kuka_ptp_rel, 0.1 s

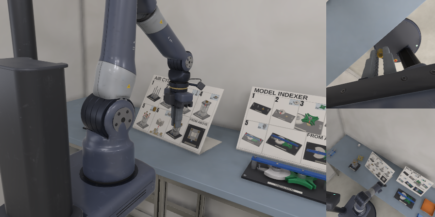R joints 10 14 115 0 51 -165, 356 -54 185, 0 0 -100, -43 -90 0, 12. Torso joints 581. Base. Camera -462 -469 523, 83 48 -30, 51 -86 5

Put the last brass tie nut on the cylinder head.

GRIP(0.3)
SET_base({forward 8.6, left 28.6, turn_left 0.02})
